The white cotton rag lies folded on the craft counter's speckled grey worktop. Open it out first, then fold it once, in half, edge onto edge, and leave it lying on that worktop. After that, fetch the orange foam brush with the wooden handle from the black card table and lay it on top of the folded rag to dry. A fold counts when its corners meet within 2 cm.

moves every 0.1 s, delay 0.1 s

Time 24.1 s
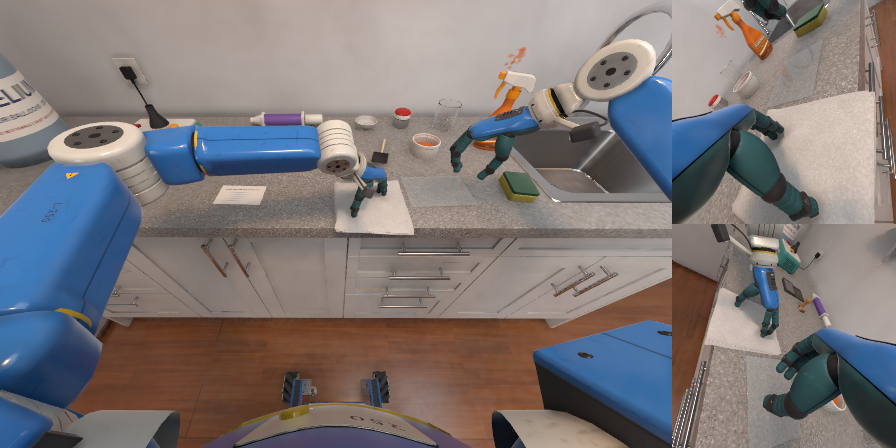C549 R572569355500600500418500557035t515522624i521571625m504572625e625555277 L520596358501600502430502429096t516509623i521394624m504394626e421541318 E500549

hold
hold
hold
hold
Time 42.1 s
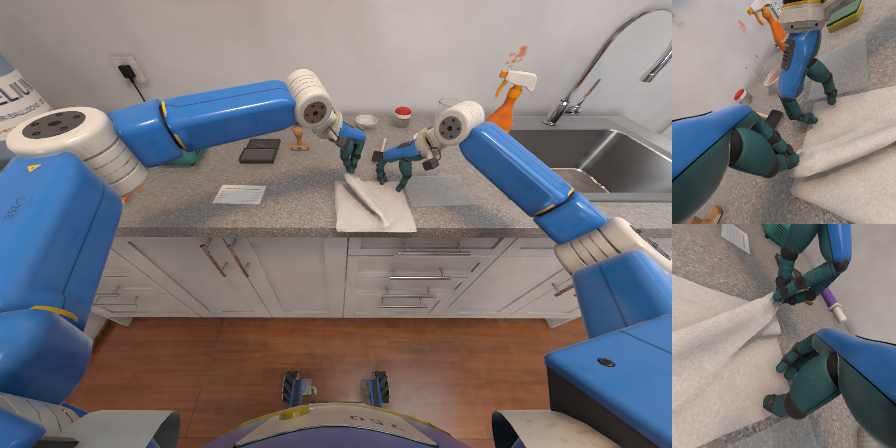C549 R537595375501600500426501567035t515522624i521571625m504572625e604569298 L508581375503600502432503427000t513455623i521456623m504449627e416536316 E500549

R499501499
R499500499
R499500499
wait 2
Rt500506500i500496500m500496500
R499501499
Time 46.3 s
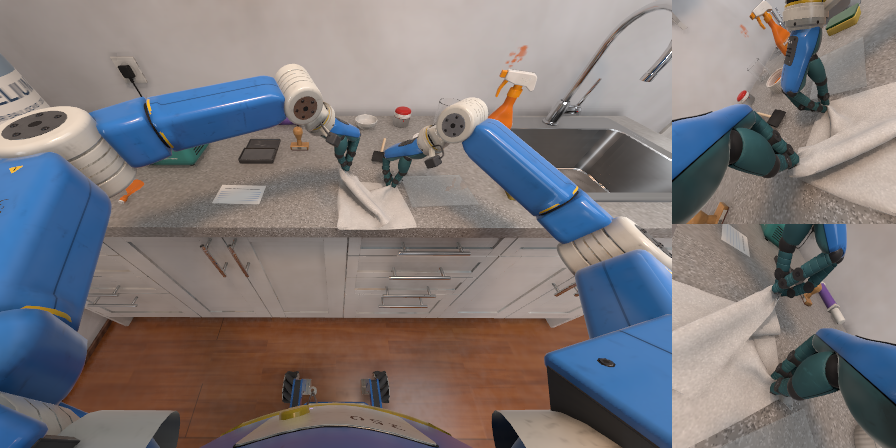C549 R537589373500600500426500567000t515542625i522553626m505552626e605566298 L501576373504600504429506430000t513455623i521456623m504449627e409535313 E500549

R500477494 L478483494501504499500e482493490
R501483495 L484487495501503499500
R501488496 L489492496501502499500
R500493498 L494495498
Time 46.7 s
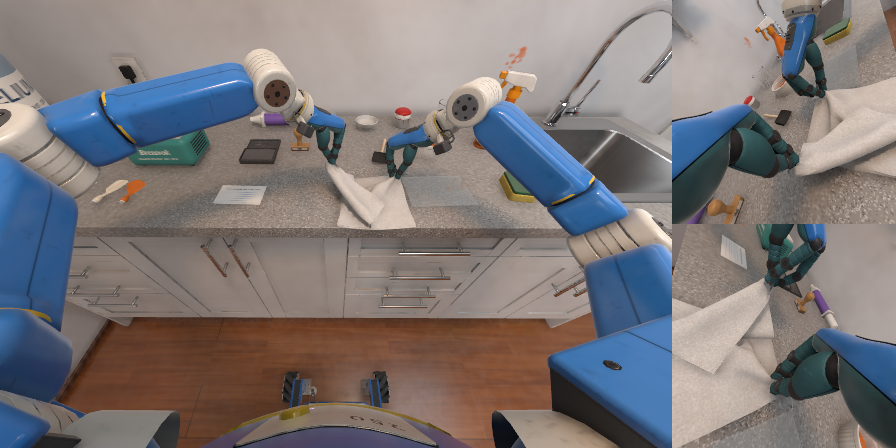C549 R538583372500600500426500567000t515542625i522553626m505552626e606563298 L495572372506600506426509433000t513455623i521456623m504449627e403533309 E500549

hold
hold
hold
hold
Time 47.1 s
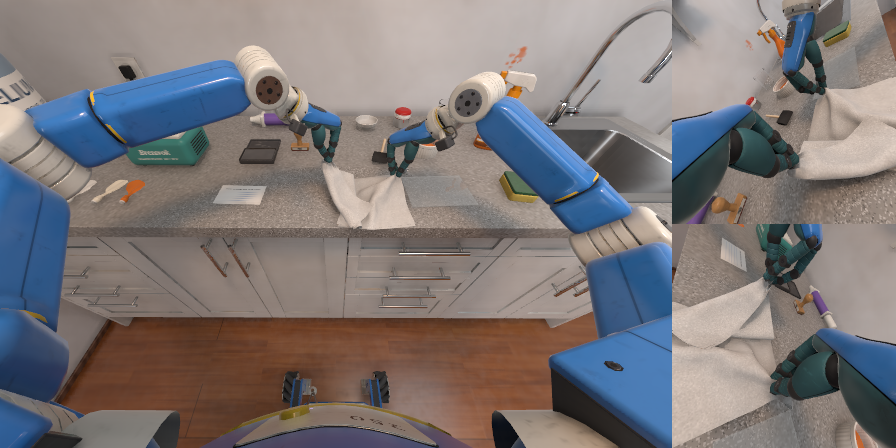C549 R538582371500600500426500567000t515542625i522553626m505552626e606563298 L494571371506600506426509434000t513455623i521456623m504449627e402533309 E500549

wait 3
R500488495 L492491495501502499500
R500475490500499501500 L483482492502504498500
R500461484 L472472487502506497500
R500454480 L466466483503507496500
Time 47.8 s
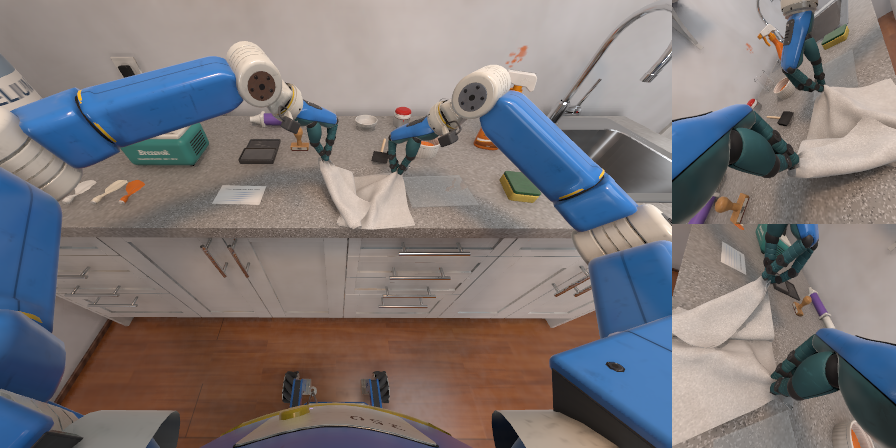C549 R538576369499600500426500567000t515542625i522553626m505552626e607560298 L489567370508599508424511436000t513455623i521456623m504449627e396532304 E500549

R500451478 L463463480502507496500
R500453478 L464465478501505497500
R501457477 L466467477501503498500
R501459476 L468469475
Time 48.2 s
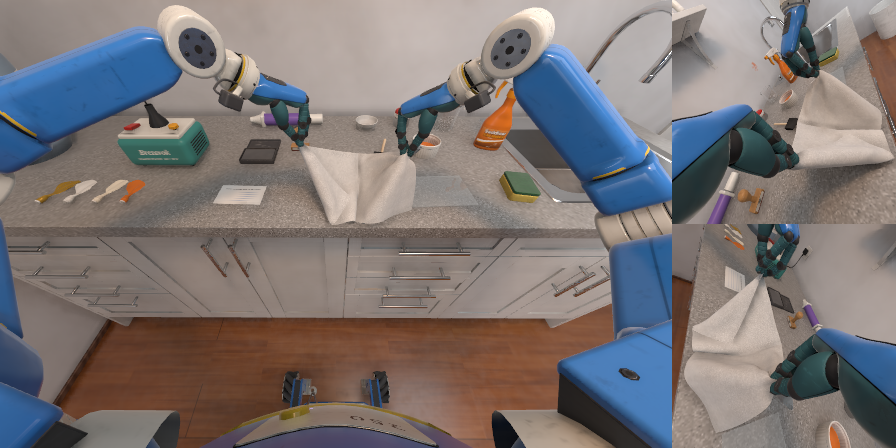C549 R538557361499600500426499567000t515542625i522553626m505552626e609551299 L475553362514599510419517443000t512454623i521456623m504449627e385529293 E500549

R501463476 L471471474e482486473
R500468478 L475474477
R500476483 L480480483
R500482489 L487487488
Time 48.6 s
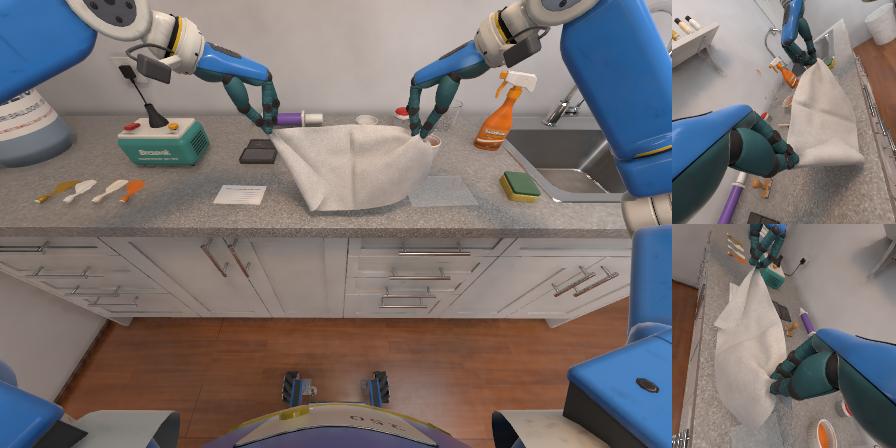C549 R539543352500600500426499567000t515542625i522553626m505552626e610544299 L464542353514598510419518444000t512454623i521457623m504449627e378524283 E500549

R500490495 L493493494
hold
hold
hold
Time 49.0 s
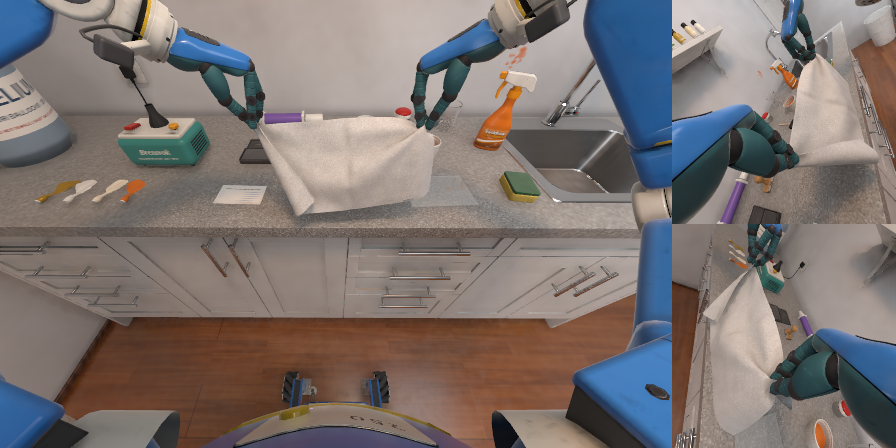C549 R538539350500600500426500567000t515542625i522553626m505552626e610543299 L461540351514598510419517444000t512454623i521457623m504449627e377524281 E500549

hold
hold
hold
R501500499
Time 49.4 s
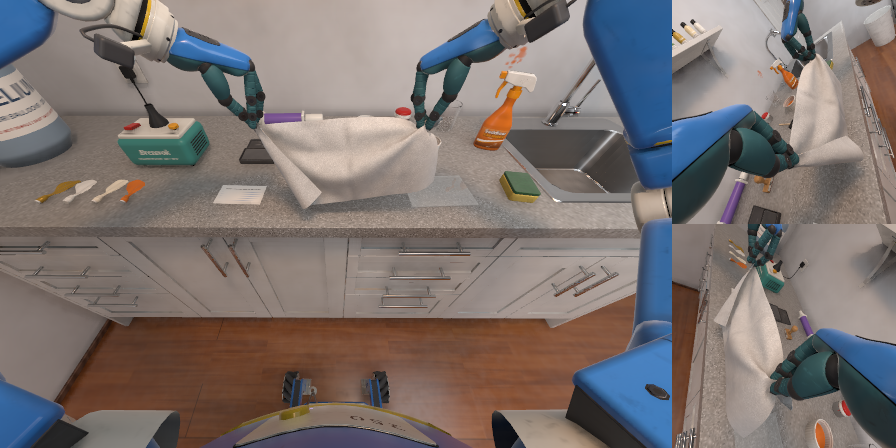C549 R538540350500600500426500567000t515542625i522553626m505552626e610543299 L461540351514598510419517444000t512454623i521457623m504449627e377524281 E500549

hold
hold
hold
hold
